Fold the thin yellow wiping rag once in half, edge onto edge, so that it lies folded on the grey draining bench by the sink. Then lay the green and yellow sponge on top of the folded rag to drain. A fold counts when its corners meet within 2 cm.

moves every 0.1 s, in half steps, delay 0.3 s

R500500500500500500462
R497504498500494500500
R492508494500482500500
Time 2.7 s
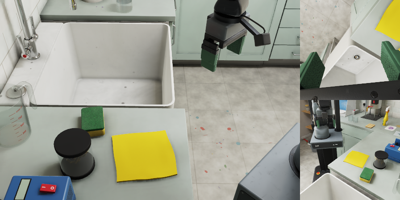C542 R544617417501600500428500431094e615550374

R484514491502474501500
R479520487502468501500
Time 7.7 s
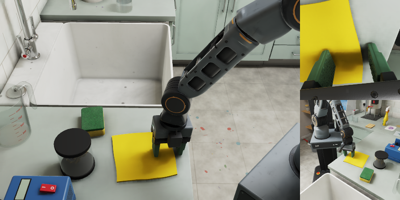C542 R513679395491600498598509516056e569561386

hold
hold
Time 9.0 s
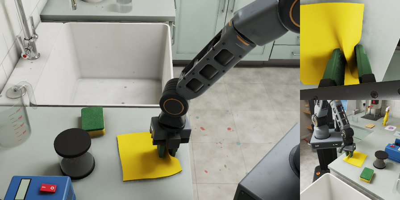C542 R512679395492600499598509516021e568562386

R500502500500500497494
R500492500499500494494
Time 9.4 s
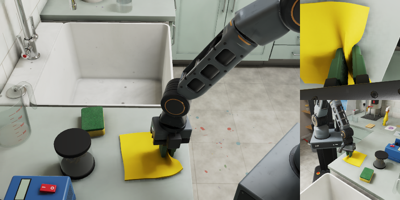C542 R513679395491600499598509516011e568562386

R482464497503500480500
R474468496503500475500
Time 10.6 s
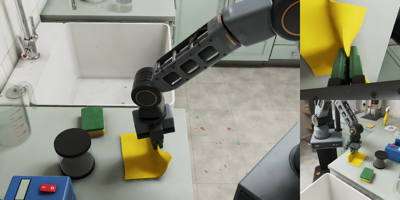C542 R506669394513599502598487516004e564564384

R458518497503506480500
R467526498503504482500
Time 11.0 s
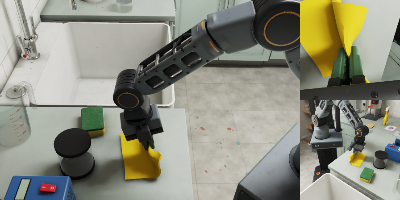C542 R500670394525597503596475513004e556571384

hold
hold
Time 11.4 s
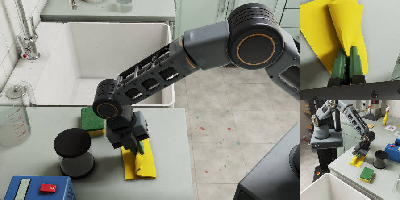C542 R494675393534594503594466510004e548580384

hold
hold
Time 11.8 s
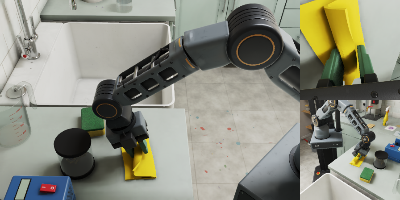C542 R494675393534594503593466510030e548580384

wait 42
R491488499500500500506
R480474497502500501514
R475460497500500510500
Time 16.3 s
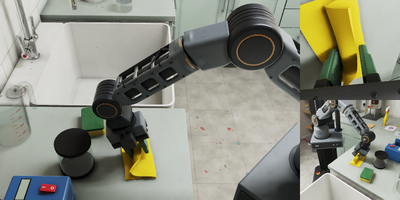C542 R494675393534594503593466510030e548580384

R476450500497500518540
R476442510498500516540
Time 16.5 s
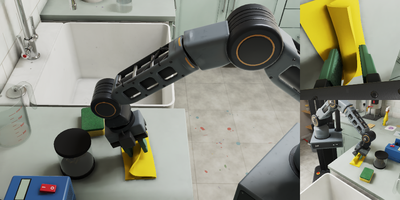C542 R493673393534594503594466510030e548580384

R471442523499498512540
R461462551499498512533
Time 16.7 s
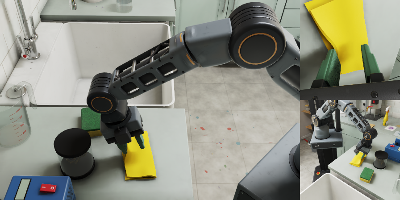C542 R490668393529596503595471510041e548579384

R451484574498498513500
R442498579498498513500
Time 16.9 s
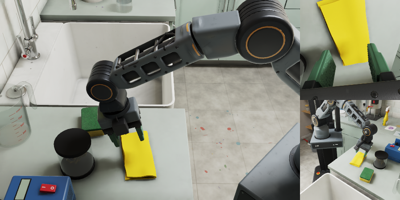C542 R487662394524597502597476510059e551576384

R434500573499498514500
R425502566499496514500
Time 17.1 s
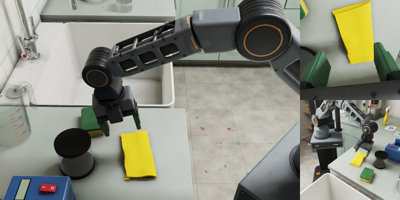C542 R482658401519598502597481511077e551576386

R423508558499496512500
R439522540499498512500
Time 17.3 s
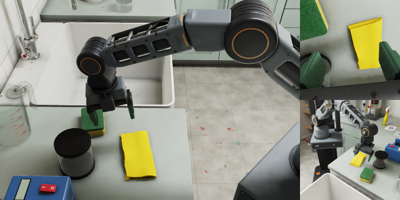C542 R475658409514599501598486512087e548581390

R460534525499498512500
R479532512500498510500
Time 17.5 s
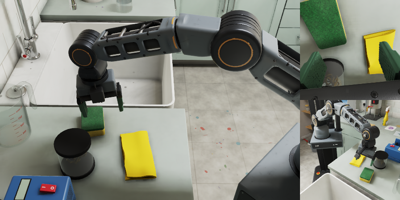C542 R467658416509600501599491514087e544588394

R490528503500498510500
R498514499
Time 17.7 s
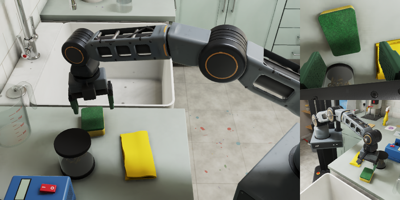C542 R461661420506600500599495515087e540598397

R500504500
hold
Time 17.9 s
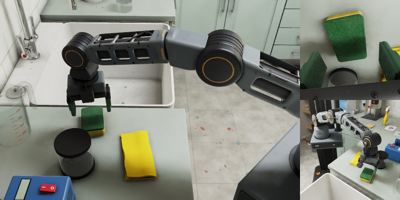C542 R459665421502600500599498515087e538601398

hold
R504516505
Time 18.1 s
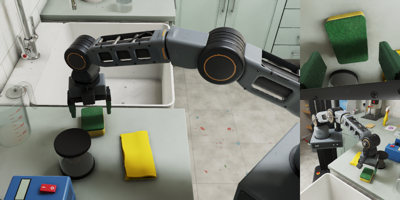C542 R459666421500600500599500516087e539600398

R506534509500498500500
R504544508500496500500
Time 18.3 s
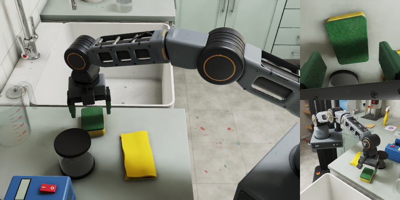C542 R459666421500600500599500516087e539600398

R500542503
R500534500500498500500
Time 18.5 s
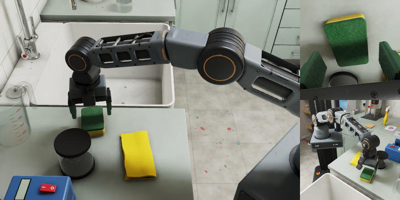C542 R459668422500600500599500516087e539600398

R500524500
R500510500
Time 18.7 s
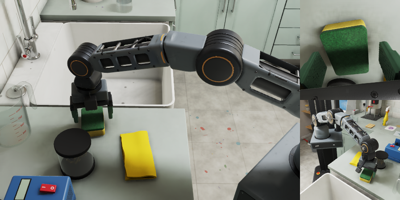C542 R459673422500600500598500517087e539602399

hold
R500500500
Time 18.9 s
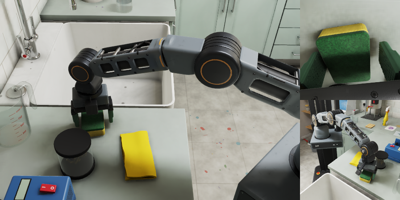C542 R460677422500600500598500518087e538604399

R500500500500500500460
R500500500500500500460
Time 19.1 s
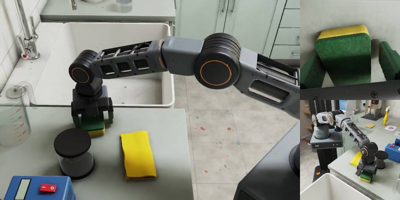C542 R460678422500600500598500518087e538604399

R500500500500500500460
hold
R500500500500500500462
hold
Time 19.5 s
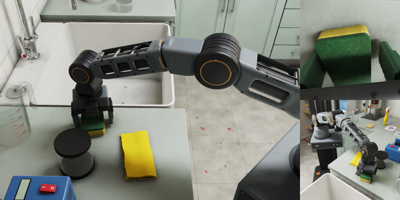C542 R459678422500600500598500518087e538604399

hold
hold
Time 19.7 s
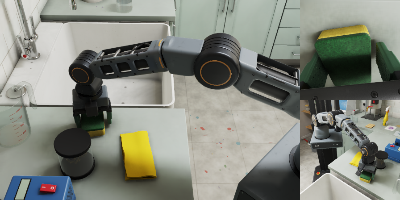C542 R459678422500600500598500518074e538604399

hold
hold
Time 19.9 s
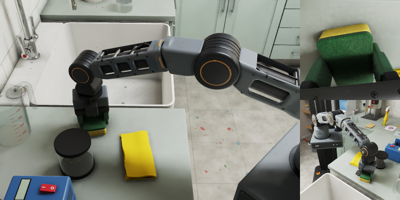C542 R459678422500600500598500518057e538604399

hold
R500500500500500500497
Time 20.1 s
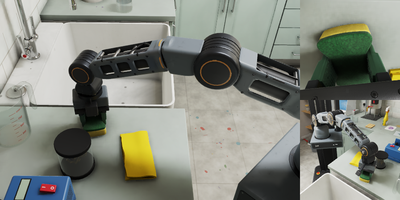C542 R459678422500600500598500518047e538604399

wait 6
R502488501
R503472500
R506458495500504500500
R513454485500506500500
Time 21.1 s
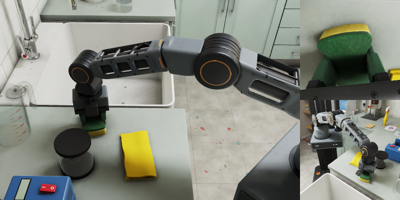C542 R459677422500600500598500518046e538604399

R526458474
R535466469
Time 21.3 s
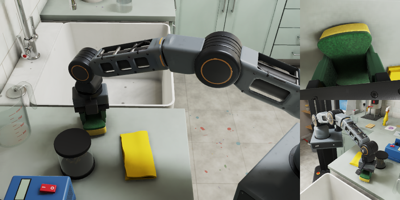C542 R460675422500600500598500518046e538602399

R525480476
hold
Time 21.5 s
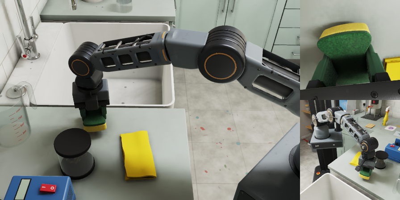C542 R461670421500600500599500516046e540598398

hold
hold
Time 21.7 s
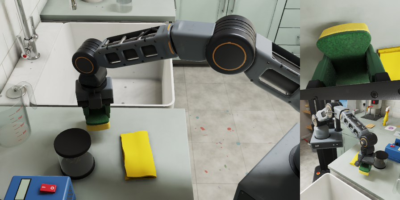C542 R465666418500600500599500515046e543590396

R520500483
R539500464
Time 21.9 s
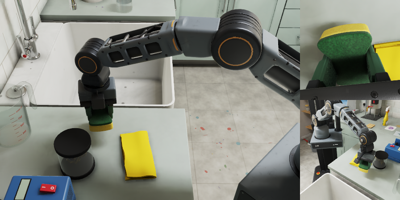C542 R466665416500600500599500516046e544588395

R550498452
R556500444
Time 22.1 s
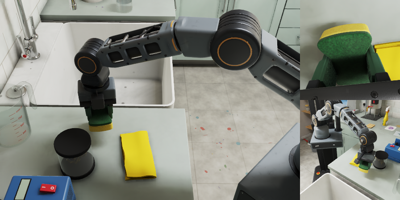C542 R466665416500600500599500516046e544589395

R560502442
R558502444
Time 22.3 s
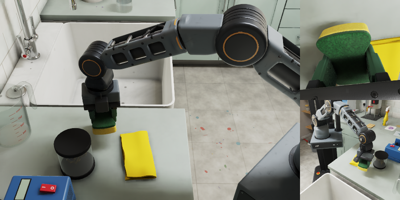C542 R470665412500600500599500515046e547583393

R558508444498502499500
R554516446
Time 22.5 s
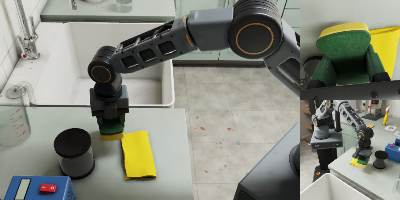C542 R476665406500600500599500515046e551577390

R539528464
R519538481
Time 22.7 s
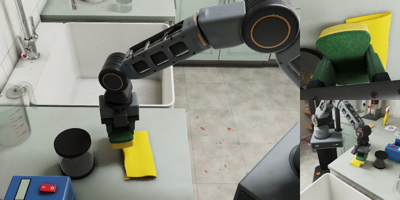C542 R483665400500600500599500515046e555572387

R507536493
R501524498
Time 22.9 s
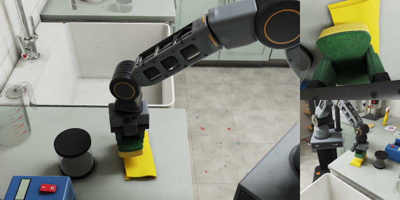C542 R489667394500600500599500515046e559569385

R500512500
hold
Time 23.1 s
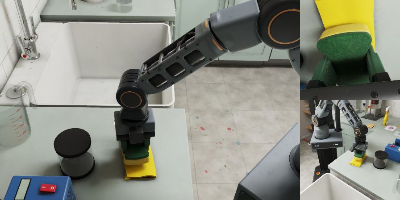C542 R492671392500600500599500515046e558569384

hold
R500500500500500500534
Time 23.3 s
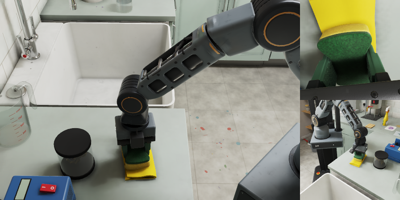C542 R492674391500600500599500515046e557570384

hold
hold
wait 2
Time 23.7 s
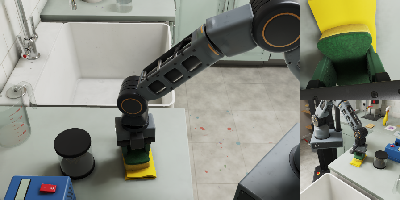C542 R492675391500600500599500515046e557570384

hold
hold
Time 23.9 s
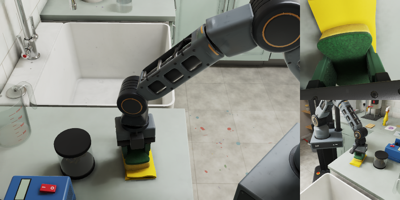C542 R492675391500600500599500515053e557570384

hold
R500496500
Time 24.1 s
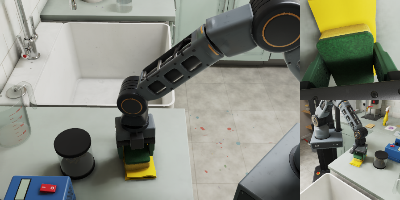C542 R492675391500600500599500515072e557570384

R502484501
R502466501500500500514
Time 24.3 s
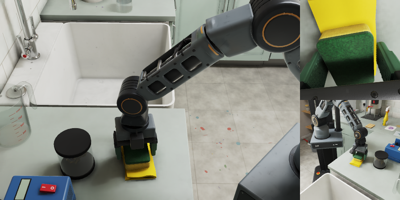C542 R492675391500600500599500515080e557570384

R500446500
R500426500
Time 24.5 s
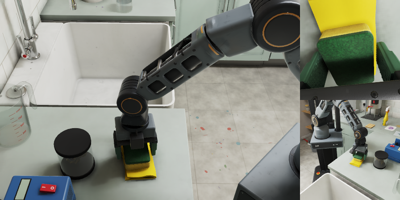C542 R492674391500600500599500515080e557570384

R503420500
R503422500
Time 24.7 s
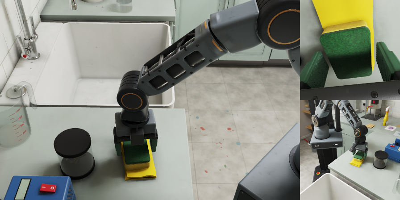C542 R492669391500600500599500515080e559568384

R500438500
R500458500
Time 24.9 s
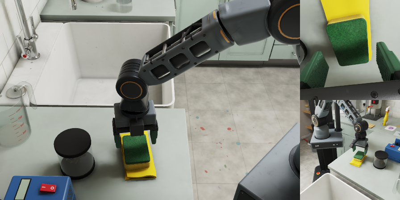C542 R492661391500600500599500515084e562566383

R500478500
R500494500
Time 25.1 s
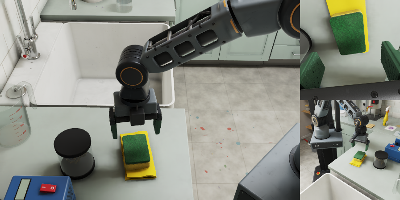C542 R492652391500600500599500515094e566563383

hold
hold
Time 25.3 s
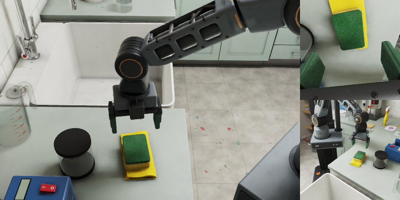C542 R492648391500600500599500515094e568562383

hold
hold
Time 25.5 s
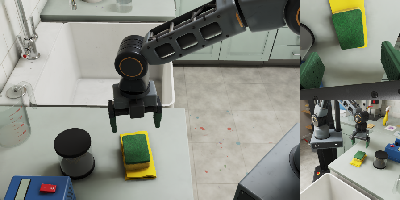C542 R492648391500600500599500515094e568561382

hold
hold
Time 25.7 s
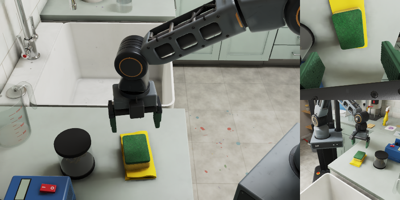C542 R492648391500600500599500515094e568561382

hold
hold
